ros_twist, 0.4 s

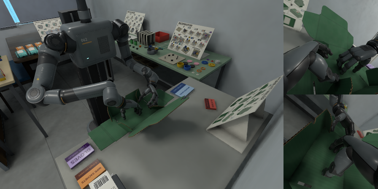R 480 -35 820, 2 -1 -100, 4 100 -1, 68, tips 17 4 123, 27 89 125, 6 89 125, -16 89 121. L 478 79 847, 9 -91 -40, -99 -4 -13, 67, tips 17 -5 123, 27 -89 125, 6 -89 124, -16 -89 121. Base. Camera 1012 -361 1458, -62 48 -62, 64 77 -4

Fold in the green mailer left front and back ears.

right_twist: {linear: {x: 0.000, y: 0.000, z: 0.000}, angular: {x: 0.00, y: 0.00, z: 0.00}}
right_gripper: {position: 0.073}
right_thumb: {thumb_x: 0.000, thumb_y: 0.000, thumb_z: 0.000}
right_index: {index_x: 0.000, index_y: -0.003, index_z: 0.001}
right_middle: {middle_x: 0.000, middle_y: 0.003, middle_z: 0.001}
right_ring: {ring_x: 0.000, ring_y: 0.000, ring_z: 0.000}
left_twist: {linear: {x: 0.000, y: 0.000, z: 0.001}, angular: {x: 0.00, y: 0.01, z: 0.00}}
left_gripper: {position: 0.068}
left_thumb: {thumb_x: 0.000, thumb_y: 0.000, thumb_z: 0.000}
left_index: {index_x: 0.000, index_y: 0.000, index_z: 0.000}
left_middle: {middle_x: 0.000, middle_y: 0.000, middle_z: 0.000}
left_ring: {ring_x: 0.000, ring_y: 0.000, ring_z: 0.000}
cmd_vel: {linear: {x: 0.000, y: 0.000}, angular: {z: 0.000}}
